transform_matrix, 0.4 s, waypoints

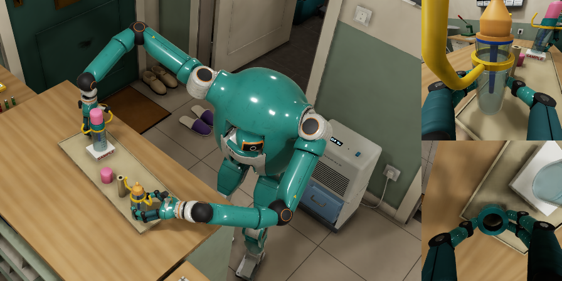R 333 -579 43, 1 1 -100, 93 36 1, 44, tips 0 -30 144, 12 31 146, -12 31 146. L 571 -182 77, 19 -95 -25, -98 -19 0, 48, tips 0 33 145, 12 -32 146, -12 -33 146. Base. Camera 1439 495 1500, -63 -31 -71, -49 87 6
right matrix: -0.361 0.933 0.007 0.333 0.933 0.361 0.010 -0.579 0.007 0.010 -1.000 0.043; gripper: 0.044; thumb: 0.000 -0.030 0.144; index: 0.012 0.031 0.146; middle: -0.012 0.031 0.146
left matrix: 0.044 -0.981 0.188 0.571 -0.249 -0.193 -0.949 -0.182 0.967 -0.005 -0.253 0.077; gripper: 0.048; thumb: 0.000 0.033 0.145; index: 0.012 -0.032 0.146; middle: -0.012 -0.033 0.146
base: 0.000 0.000 0.000

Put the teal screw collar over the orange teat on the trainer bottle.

right matrix: -0.360 0.933 0.006 0.358 0.933 0.360 0.011 -0.590 0.008 0.010 -1.000 0.114; gripper: 0.030; thumb: 0.000 -0.006 0.137; index: 0.012 0.010 0.141; middle: -0.012 0.011 0.141
left matrix: 0.046 -0.981 0.188 0.571 -0.252 -0.193 -0.948 -0.182 0.967 -0.004 -0.256 0.075; gripper: 0.033; thumb: 0.000 0.004 0.135; index: 0.012 -0.009 0.140; middle: -0.012 -0.010 0.140
